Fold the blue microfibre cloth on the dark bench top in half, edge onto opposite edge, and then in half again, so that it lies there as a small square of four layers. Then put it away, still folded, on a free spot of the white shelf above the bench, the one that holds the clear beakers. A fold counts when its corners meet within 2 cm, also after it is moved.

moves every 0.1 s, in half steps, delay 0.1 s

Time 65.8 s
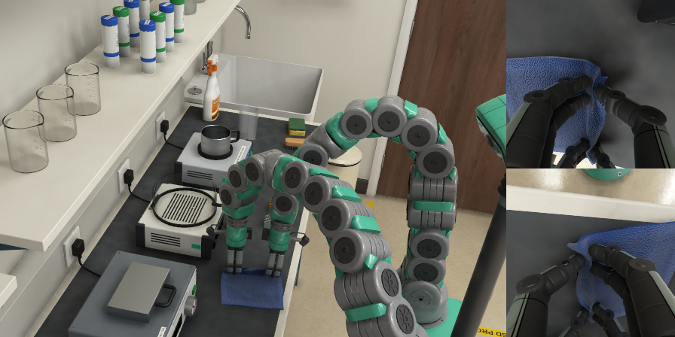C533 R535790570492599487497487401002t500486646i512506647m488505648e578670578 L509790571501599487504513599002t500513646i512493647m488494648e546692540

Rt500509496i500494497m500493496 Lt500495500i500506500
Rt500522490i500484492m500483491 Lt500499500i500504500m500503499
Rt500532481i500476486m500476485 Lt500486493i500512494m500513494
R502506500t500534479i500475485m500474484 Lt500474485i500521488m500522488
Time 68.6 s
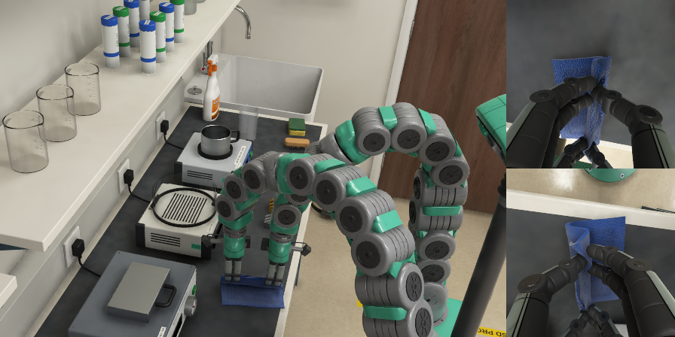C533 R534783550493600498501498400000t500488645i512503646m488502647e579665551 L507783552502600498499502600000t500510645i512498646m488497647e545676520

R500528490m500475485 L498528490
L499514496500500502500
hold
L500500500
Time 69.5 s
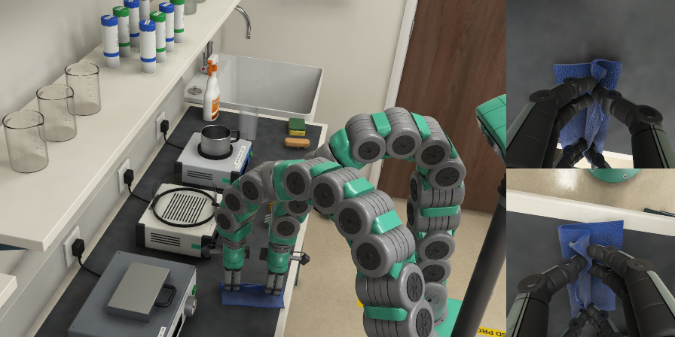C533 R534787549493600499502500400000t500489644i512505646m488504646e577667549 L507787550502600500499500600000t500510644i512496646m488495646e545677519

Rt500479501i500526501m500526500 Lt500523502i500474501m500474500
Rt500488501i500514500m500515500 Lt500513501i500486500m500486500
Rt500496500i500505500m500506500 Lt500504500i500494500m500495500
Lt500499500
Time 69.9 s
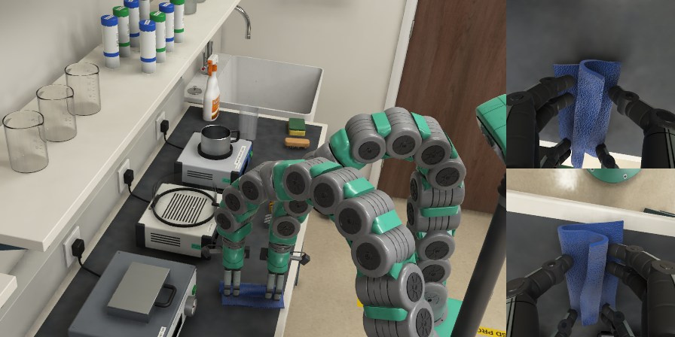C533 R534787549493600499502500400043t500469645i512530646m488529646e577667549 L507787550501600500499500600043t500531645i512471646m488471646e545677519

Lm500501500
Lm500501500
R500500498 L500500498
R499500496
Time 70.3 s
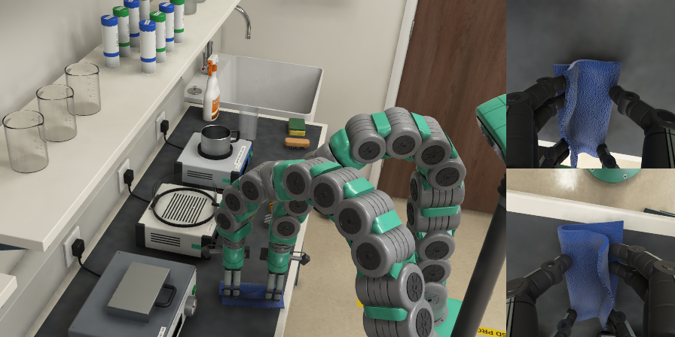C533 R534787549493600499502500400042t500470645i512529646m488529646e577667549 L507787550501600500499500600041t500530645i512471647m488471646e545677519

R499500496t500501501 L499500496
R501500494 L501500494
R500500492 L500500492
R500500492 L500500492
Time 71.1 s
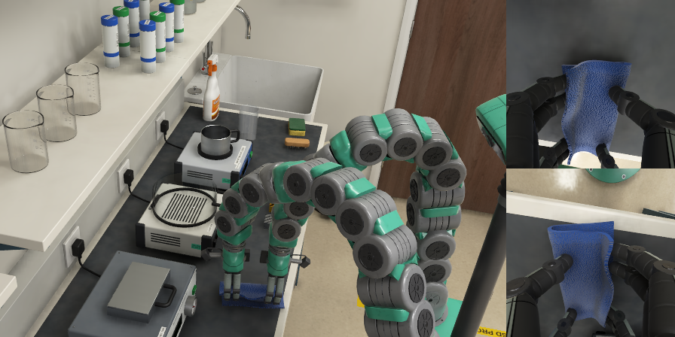C533 R534787546493600500502500400041t500471646i512529646m488529646e577667546 L507787547501600500499500600041t500530645i512471647m488471646e545676517

R500482482 L500480480
R502466487 L499464486
R504466497500512500500 L499448494
R505478505498532500500 L500436498
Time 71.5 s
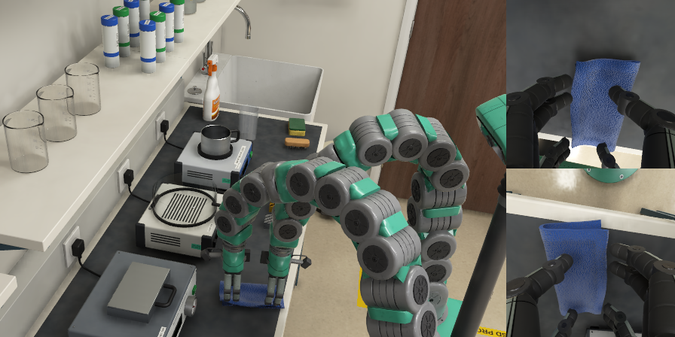C533 R534782542493600500501500400041t500471646i512529646m488529646e581664544 L507781544501600500499500600041t500530645i512471647m488471646e547672513

R505492507494548503500 L500426498
R505498507494554503500 L498418492
R505500507494554501500 L494426471506500499500
R505500507494554501500e510504480 L487444443518500500500
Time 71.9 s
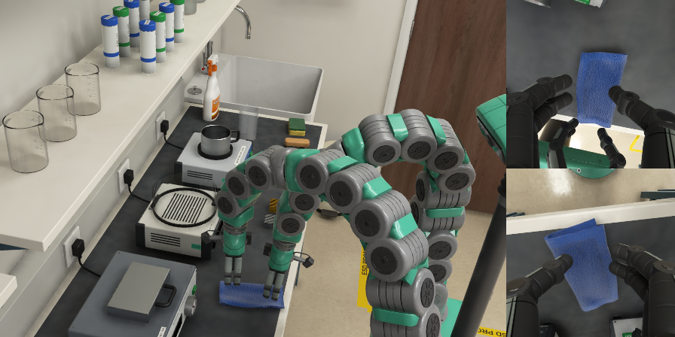C533 R535780544491600499466496406041t500471646i512529646m488529646e584664542 L507765542501600501499499600041t500530645i512471647m488471646e551663506

R505502507494556501500 L481460424525500501500
R505504507494556501500 L481472414527500501500
R507504507494554501500 L483472412527500501500
R507504507494554501500 L481476414525498501500e490490363
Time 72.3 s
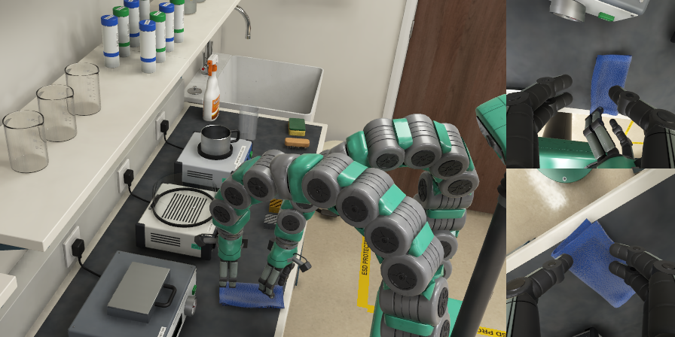C533 R536780545490599498432491428041t500471646i512529646m488529646e586665538 L503756526500598519499481598041t500530645i512471647m488471646e550657479

R508506509496556501500 L483478426520498500500
R508506509496556501500 L487482445516500501500
R506504509494554503500 L493492467510500500500
R506502509494554503500 L497498486
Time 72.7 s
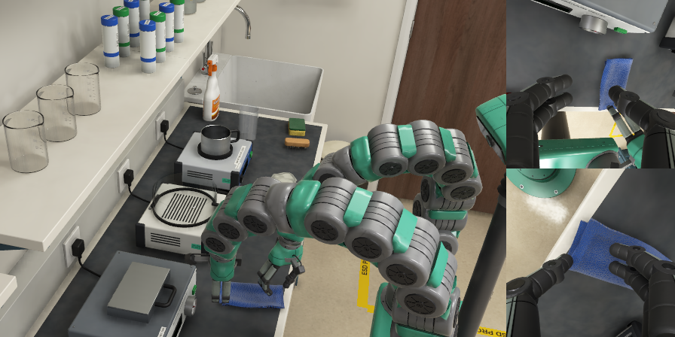C533 R538781547488599499408488462041t500471646i512529646m488529646e588667534 L500752512499594534498466594041t500530645i512471647m488471646e549657459

R505502507496550501500
R505502505496544501500e507514472 L500500500
R503502504496530501500
R500500502
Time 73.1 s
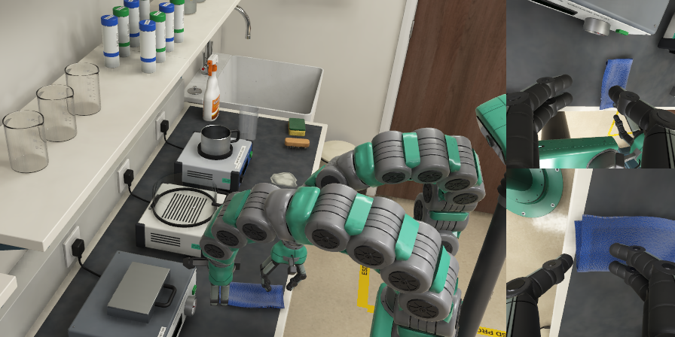C533 R539782549486599500401486496041t500471646i512529646m488529646e590669530 L500752511499594534498466594041t500530645i512471647m488471646e549657458

hold
hold
R500502498
R498512492500502500500
R498524488500506500500
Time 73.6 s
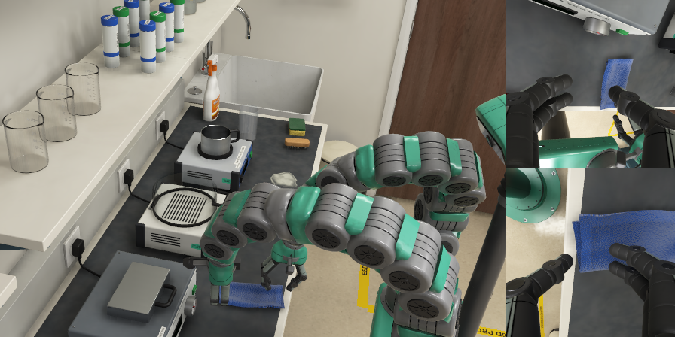C533 R539782548487599499401487499041t500471646i512529646m488529646e589669529 L500752511499594534498466594041t500530645i512471647m488471646e549657459

R498530490
R501528496
R502524498
R502520500
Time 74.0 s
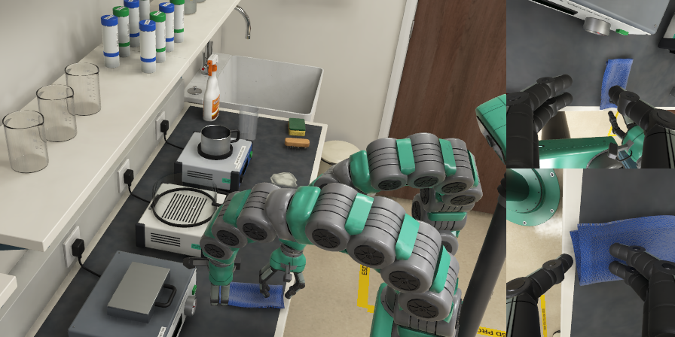C533 R539788547487599500401487501041t500471646i512529646m488529646e586672530 L500752511499594534498466594041t500530645i512471647m488471646e549657459

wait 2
Rt500499500
Rt500498500
R498504500500500502500t500503500i500498501m500498501
R500504502t500505500i500496500m500496500
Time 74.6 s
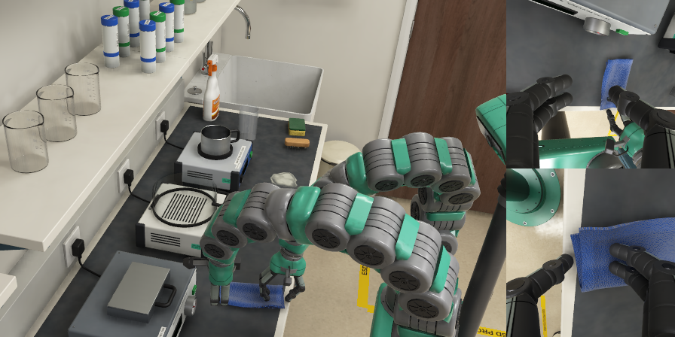C533 R539790547487599500401487501040t500471645i512529646m488529646e585672530 L500752511499594534498466594041t500530645i512471647m488471646e549657459

R502504502501500504500t500504500i500496500m500496500
R502502502501500506500t500504500i500495500m500495500
R502502500501500506500t500504500i500495500m500495500
R502504498499500506500t500504500
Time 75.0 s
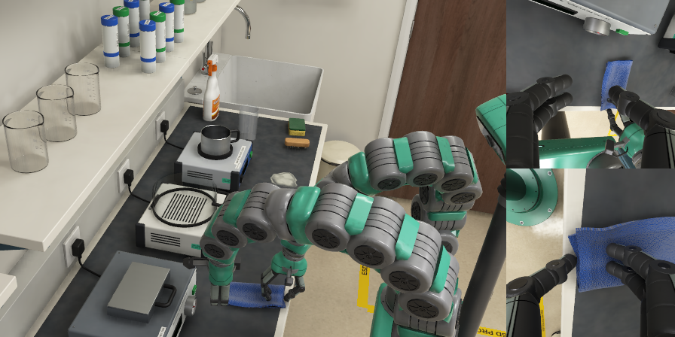C533 R539790547484599500401484501030t500476645i512524647m488524647e587672530 L500752511499594534498466594041t500530645i512471647m488471646e549657458

R502502498499500506500t500504500i500495500m500495500
R502502500t500503501i500495500m500495500
Rt500503501i500495500m500495500
Rt500504501i500495500m500495500
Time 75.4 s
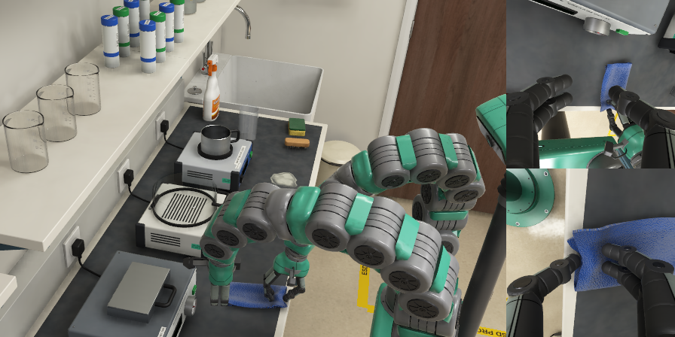C533 R540790547481598500402481501021t500481645i512519647m488519647e588671532 L500752511499594534498466594041t500530645i512471647m488471646e549657458

R502500500t500504500i500495500m500495500
Rt500505500i500495500m500495500
R502500502t500505500i500495500m500495500
R502500502t500505500i500495500m500495500
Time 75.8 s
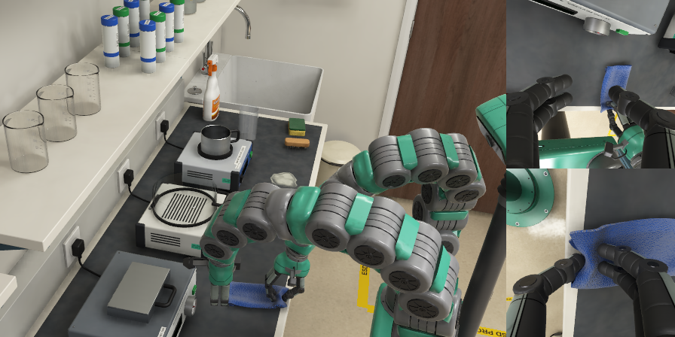C533 R540790547481598500402481501012t500486646i512515647m488514647e589671532 L500752511499594534498466594041t500530645i512471647m488471646e549657458

Rt500505500i500495500m500495500
R502500500t500505500i500494500m500494500
Rt500505500i500494500m500494500
Rt500506499i500494499m500494499
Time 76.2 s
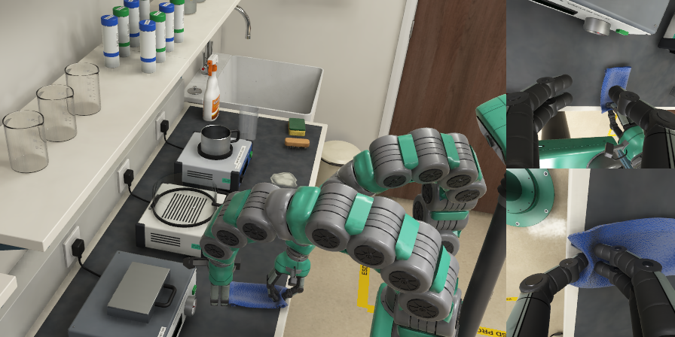C533 R540789547481598500402481501003t500490646i512511648m488510648e589671532 L500752511499594534498466594041t500530645i512471647m488471646e549657459

R500502500t500507499i500493499m500493499
Rt500502499i500492499m500492499
R500500500t500510495i500491496m500491496
R496488501501500496500t500523488i500481491m500481491
R492474500500500492500t500533479i500474485m500474485
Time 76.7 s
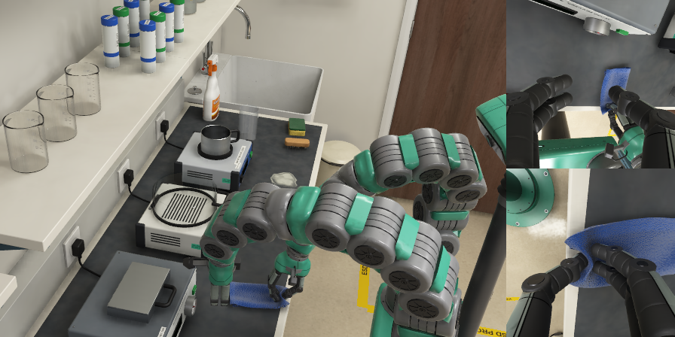C533 R540788547482598500402482501000t500491646i512508648m488508648e589671530 L500752511499594534498466594041t500530645i512471647m488471646e549657459

R482464500500500490500t500534478i500473485m500473485
R475460499500500488500
R469466500499500486500
R461472499499500486500
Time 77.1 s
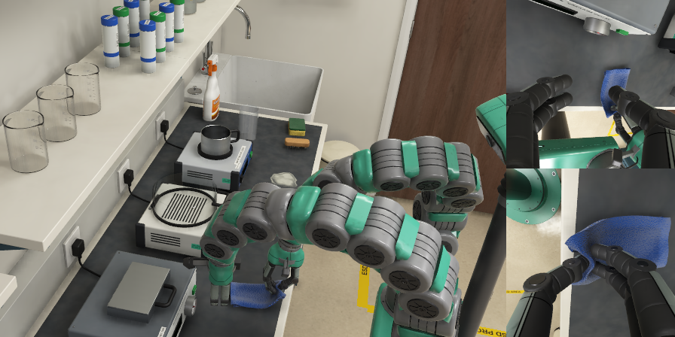C533 R535780546491600501400491501000t500493646i512508647m488507647e586670526 L500752511499594534498466594041t500530645i512471647m488471646e549657459

R457480500497500486500
R460486502498500488500
R474492501499500494500
hold
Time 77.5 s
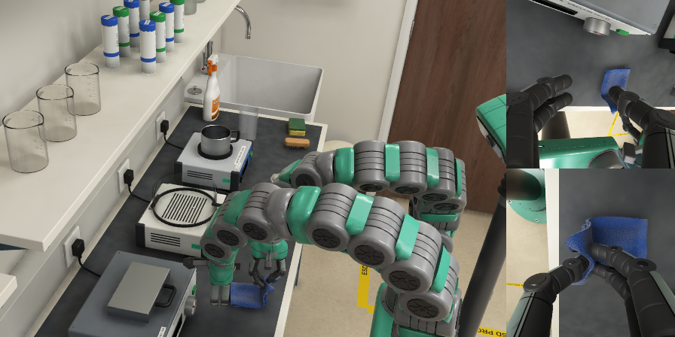C533 R528777547499600500400499502000t500493646i512507647m488506647e576671526 L500752511499594534498466594041t500530645i512471647m488471646e549657459

hold
hold
R479504498499496494500
R459508500499494486500
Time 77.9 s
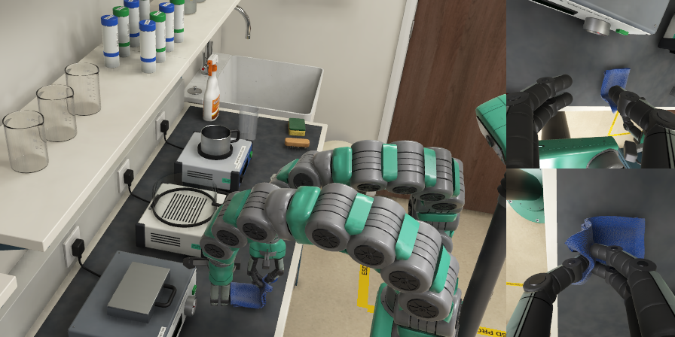C533 R526777546501600500400501500000t500493646i512507647m488506647e574672527 L500752511499594534498466594041t500530645i512471647m488471646e549657459

R453518501501492484500
R459526500501492484500
R469532500499496484500
R478532500499498486500
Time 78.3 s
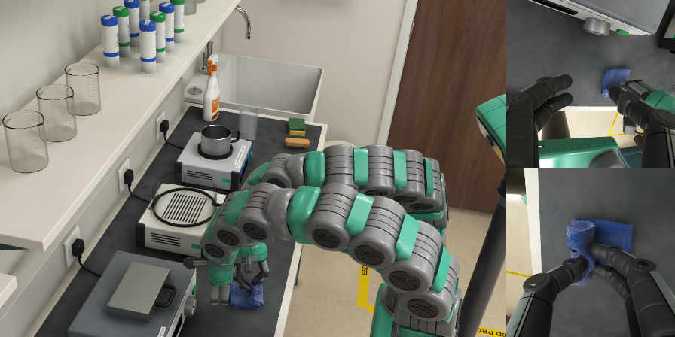C533 R518782546513599501401514496000t500493646i512507647m488506647e559678529 L500752511499594534498466594041t500530645i512471647m488471646e549657459

R492522500
R498508500500498498500
hold
R498498500
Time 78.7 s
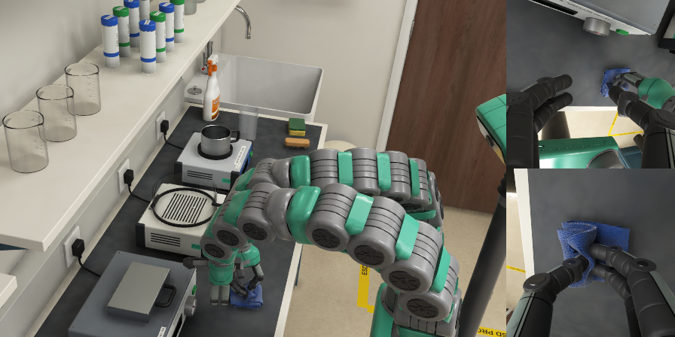C533 R517785547518598501402518495000t500493646i512507647m488506647e555681531 L500752511499594534498466594041t500530645i512471647m488471646e549657459

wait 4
Rt500528482i500478488m500479488
Rt500509493i500495495m500496495
Rt500486499i500514499m500516499
Rt500478500i500521500m500523500
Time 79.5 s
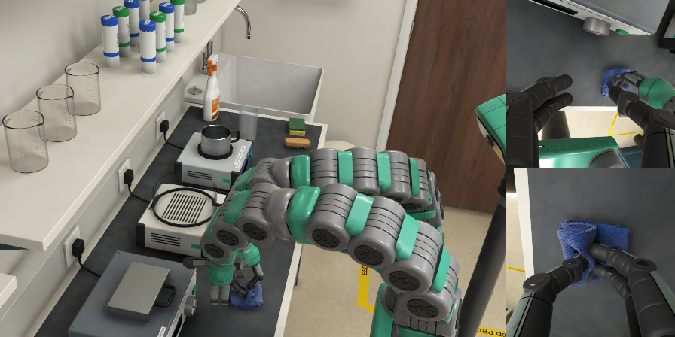C533 R517785546517599501402517495000t500492645i512508646m488507646e555680531 L500752511499594534498466594041t500530645i512471647m488471646e549657459

Rt500475501i500523501m500524501
Rt500485501i500515501m500515501
Rt500495500i500505500m500505500
hold
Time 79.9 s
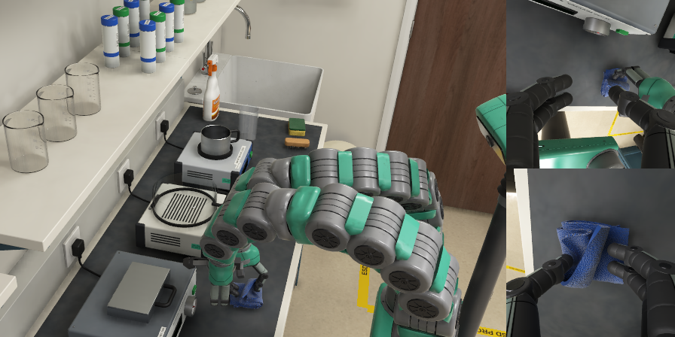C533 R517785546517599501402517495044t500469645i512530647m488530646e555680531 L500752511499594534498466594041t500530645i512471647m488471646e549657459

hold
Rt500505499i500496499m500497499
Rt500508498i500494499m500494499
R498500500t500509498i500493499m500493499
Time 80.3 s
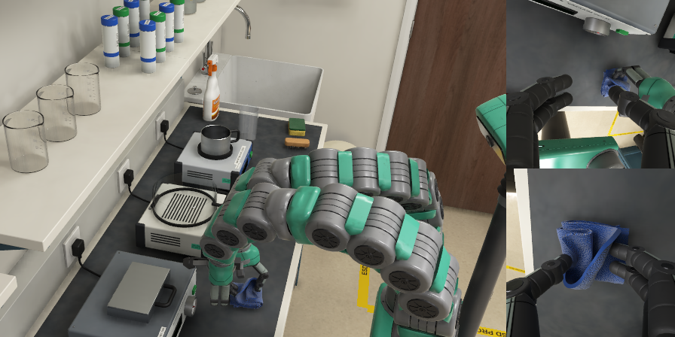C533 R517785546517599501402517495037t500473645i512527646m488528646e555680531 L500752511499594534498466594041t500530645i512471647m488471646e549657459

R496500499t500505499
R496500499t500502500
R496500501t500500501
R494500501t500499501
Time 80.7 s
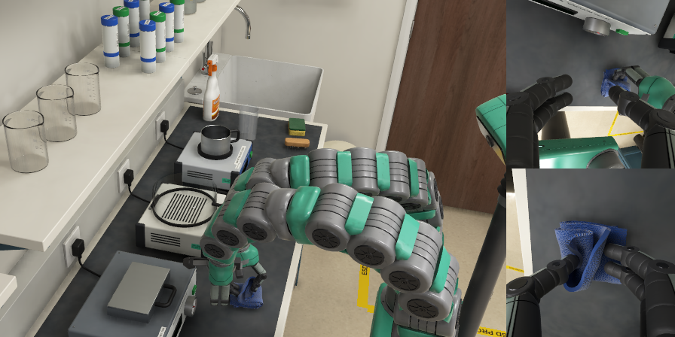C533 R516785546517598501402517495028t500478644i512523646m488523645e554681531 L500752511499594534498466594041t500530645i512471647m488471646e549657459

R492500500i500500501m500500501
R492500500t500499501
R490498500
R484494499
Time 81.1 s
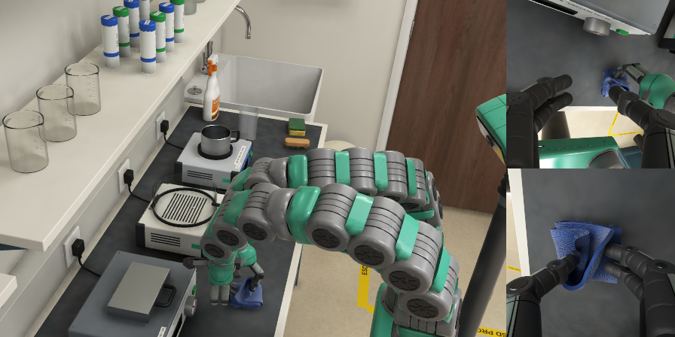C533 R514785546517599501402517495030t500476645i512523646m488523646e553681532 L500752511499594534498466594041t500530645i512471647m488471646e549657459

R484484499
R492472500
R504468499499500506500e527482491
R516476499500500518500t500497500i500503500m500502500
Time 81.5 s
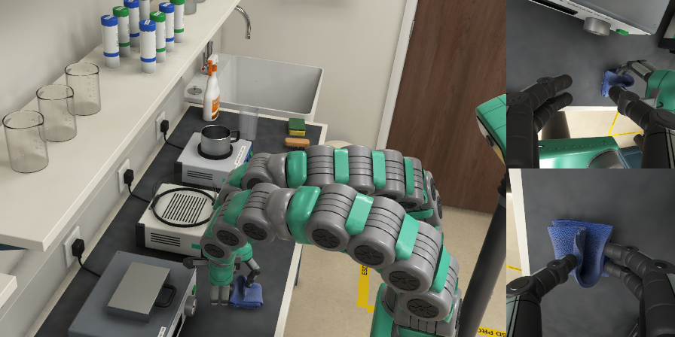C533 R512780546515599501401515495030t500476645i512523647m488523646e554679532 L500752511499594534498466594041t500530645i512471647m488471646e549657458

R526486499498500529500t500494500i500506500m500506500
R531498500499500535500i500506500
R533502500499500539500
R535506501500498541500
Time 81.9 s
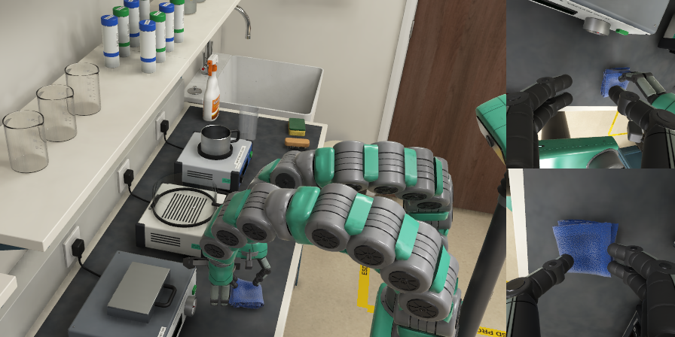C533 R517778546491600499401491495040t500471645i512528647m488528646e572672528 L500752511500594534498466594041t500530645i512471647m488471646e549657458

R535506501499498537500
R531506500500500531500
R520504498500500522500
hold
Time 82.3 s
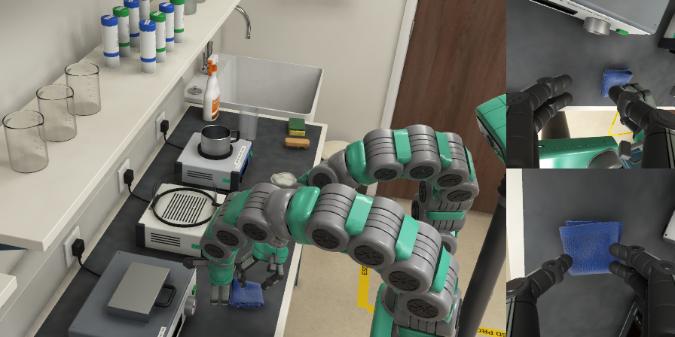C533 R523779546468595497406468494041t500470645i512529647m488529646e587667535 L500752511499594534498466594041t500530645i512471647m488471646e549657458

hold
R500500500
hold
R504508499
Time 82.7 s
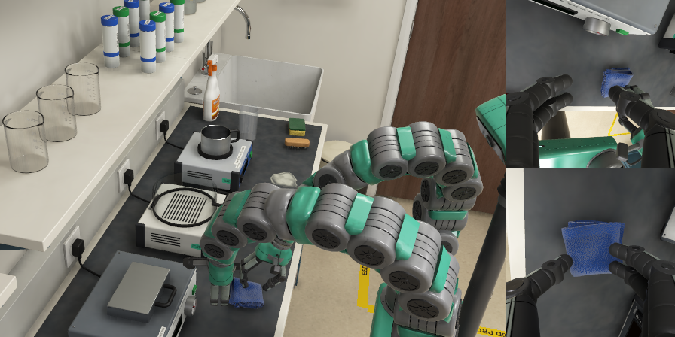C533 R523780546467594498406467494041t500470645i512529647m488529646e587667535 L500752511499594534498466594041t500530645i512471647m488471646e549657458

R507522495500502500500
R507534495
R506536497
R504532497
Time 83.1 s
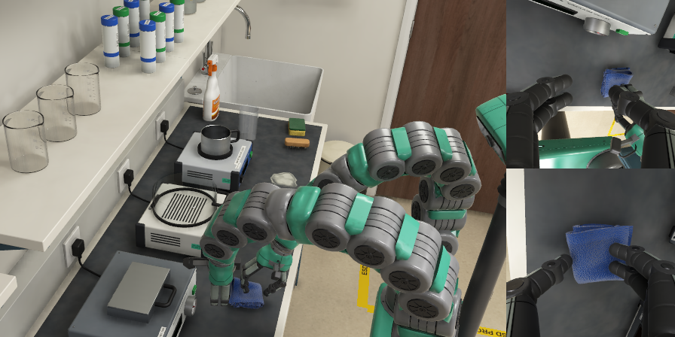C533 R525786545467594498406467495041t500470645i512529647m488529646e585670536 L500752511499594534498466594041t500530645i512471647m488471646e549657459

R500524500
R500514500
hold
Rt500497501
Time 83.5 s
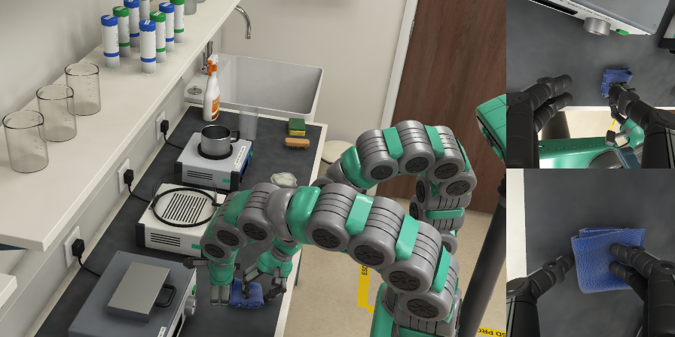C533 R525789545468595498406468495040t500472644i512529647m488529646e583671537 L500752511499594534498466594041t500530645i512471647m488471646e549657459

R498504498
hold
R498504498501500504500t500503501i500494500m500495500
R496504499499500506500t500509501i500489500m500489500
R494504499498500511500t500510501i500488500m500488500
R492504500498500513500t500510501i500488500m500488500
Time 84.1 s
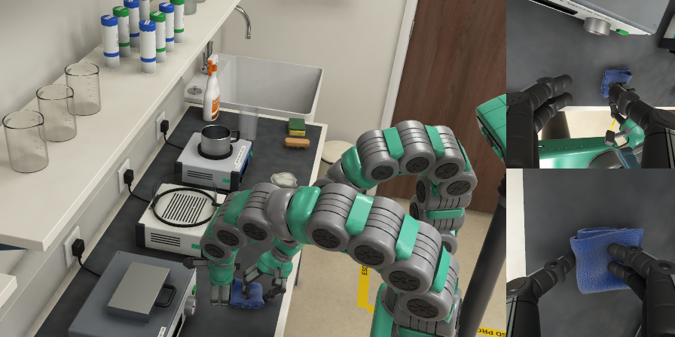C533 R525789545466594498406466495028t500478645i512523647m488523647e583671540 L500752511499594534498466594041t500530645i512471647m488471646e549657458

R494502499500500512500t500502500i500498500m500498500
R496502501502500508500t500512495i500489496m500490496
R498502500501500506500t500524488i500480492m500481492e501500524
R494498499499500504500t500530483i500474488m500475489e499500527
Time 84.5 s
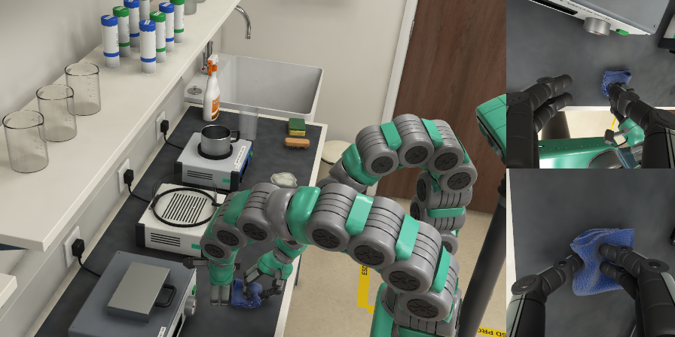C533 R523789545459591498409459495011t500487643i512515646m488515645e583671545 L500752511499594534498466594041t500530645i512471647m488471646e549657458

R491496498499500504500t500525486i500478490e499500516
R494498499
R496498499500500502500i500479490
R496498501
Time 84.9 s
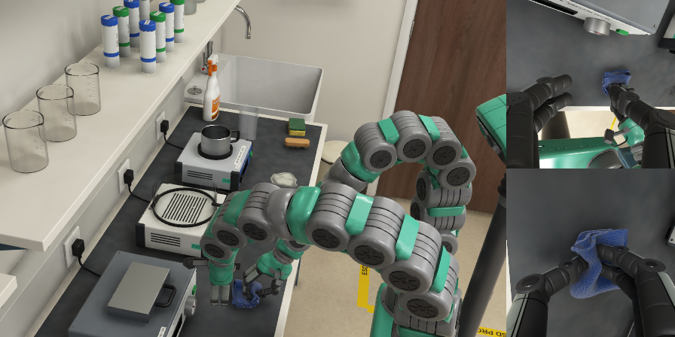C533 R522789545457590498410457495004t500491642i512512645m488512645e583671547 L500752511499594534498466594041t500530645i512471647m488471646e549657459

hold
hold
R500500500
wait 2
R500482500
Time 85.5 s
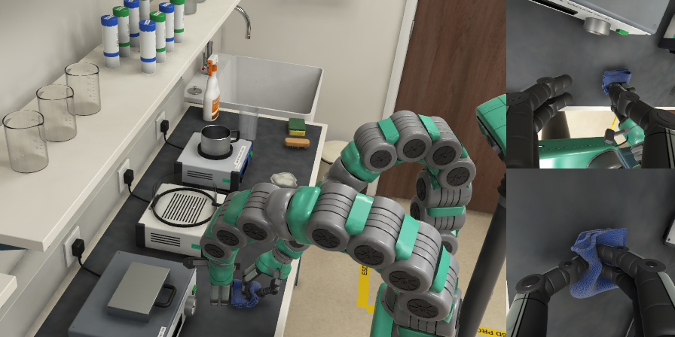C533 R521788545456590498410456495004t500491642i512512645m488512645e583671547 L500752511499594534498466594041t500530645i512471647m488471646e549657459

R500464500
R498452500
R498446502
R498440502500502502500
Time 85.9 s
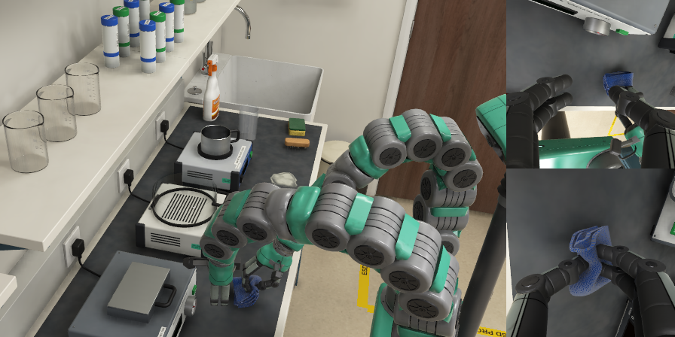C533 R521779545457590498410457495004t500491642i512512645m488512645e590666545 L500752511499594534498466594041t500530645i512471647m488471646e549657459

R495432505499502506500
R495420507500504510500
R494408509500506512500
R492400510499506515500
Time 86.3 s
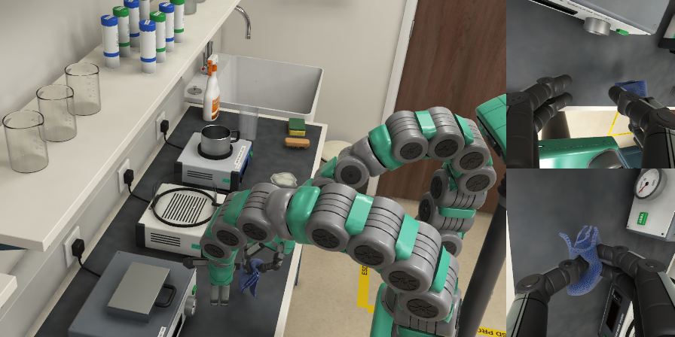C533 R520762547450587499413450498004t500491642i512512645m488512645e602659543 L500752511499594534498466594041t500530645i512471647m488471646e549657459

R490398510498506513500
R484396513500506512500
R482398514500506512500
R481400516501506514500
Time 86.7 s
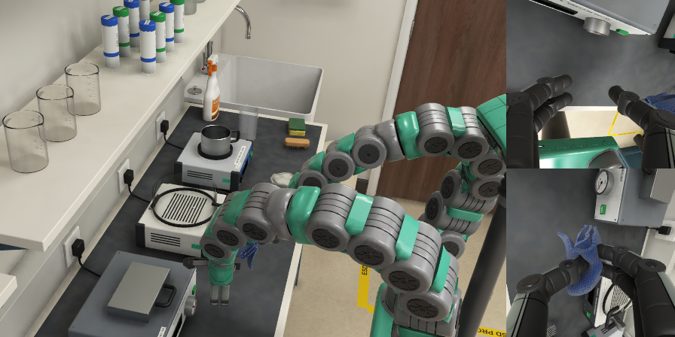C533 R517739549442582501418442501004t500491642i512512645m488513645e613653541 L500752511499594534498466594041t500530645i512471647m488471646e549657459

R477400517501506514500t500522487
R473402519501508516500i500479490e521484484
R473404519501508518500
R471402520503506518500m500480491
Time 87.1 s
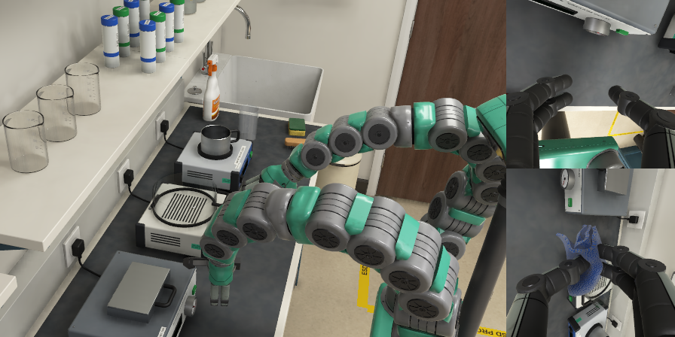C533 R512718553434575505425433505004t500492642i512512645m488513645e618649538 L500752511499594534498466594041t500530645i512471647m488471646e549657459

R469404520503506516500t500521488
R469402520501508518500
R470404522501508518500
R470406522501506516500
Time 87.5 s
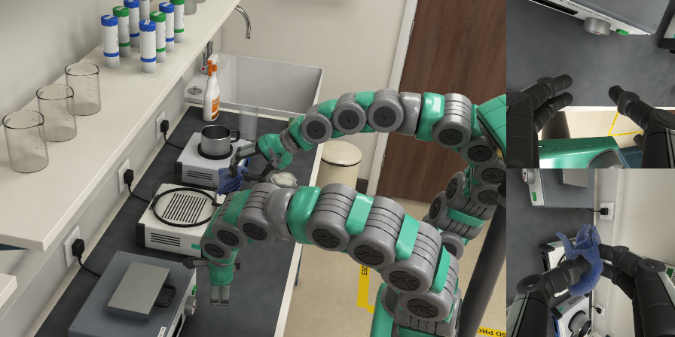C533 R505696558426566510434425507004t500492642i512513646m488513646e618645537 L500752511499594534498466594041t500530645i512471647m488471646e549657459

R467404521501506516500i500479491
R467404521501506516500t500520489
R469406520501506516500i500480491m500480491
R473418519503506514500
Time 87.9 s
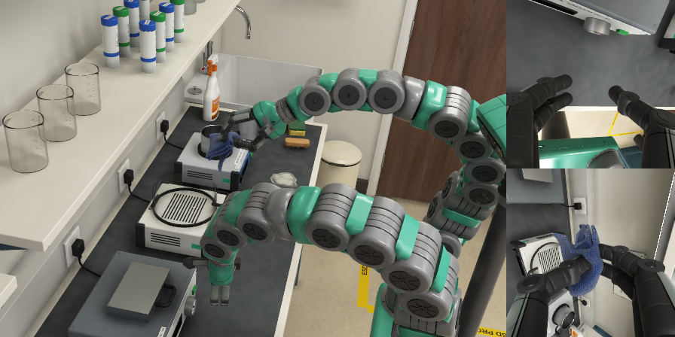C533 R498675562420558513442419509004t500492642i512512646m488513646e615641538 L500752511499594534498466594041t500530645i512471647m488471646e549657459

R478434514503504514500t500519490m500481492
R487462509i500481491
Rt500518491m500482492
R498498500500502502500i500482492
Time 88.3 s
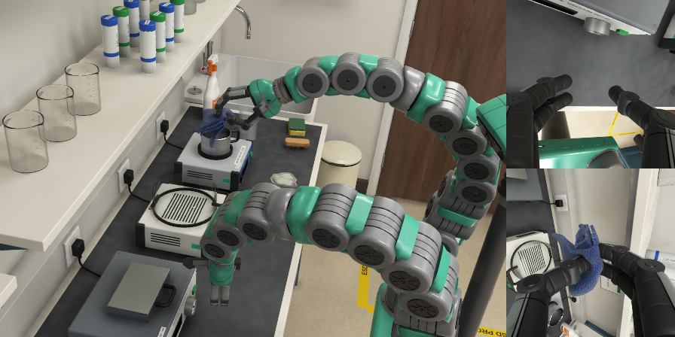C533 R495666565417554515447416510004t500492642i512513646m488513646e614640539 L500752511499594534498466594041t500530645i512471647m488471646e549657459

Rt500517491
Rt500516492m500483492
Ri500483492
Rt500515493i500483493m500484493
hold
Ri500484493
R498496500t500514493
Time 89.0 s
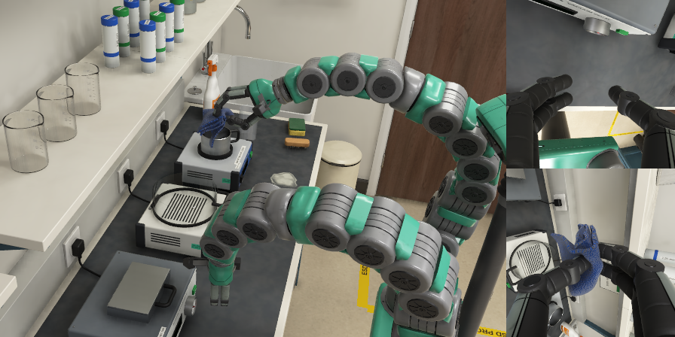C533 R495666565417553516448415510004t500492643i512513647m488513646e614640538 L500752511499594534498466594041t500530645i512471647m488471646e549657459

R489474504501500504500m500485493
R477448507502500508500t500513494i500485494m500486494
R467428508500500510500
R459416510500500512500
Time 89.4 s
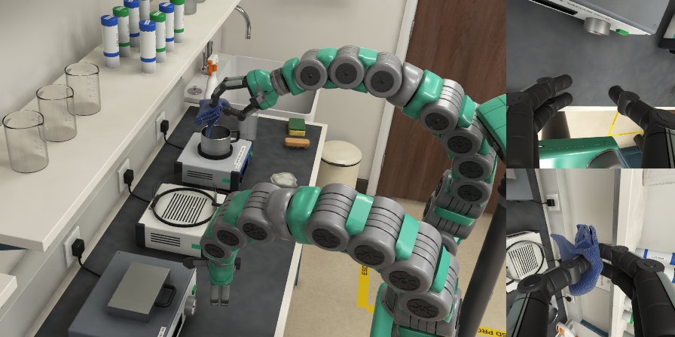C533 R491656566415549516451413509004t500492643i512513647m488513646e610638540 L500752511499594534498466594041t500530645i512471647m488471646e549657459

R451418512503500514500t500512494
R441422512503500516500t500512495i500486494
R425444515503500516500m500487495
R414462519503500514500t500511495
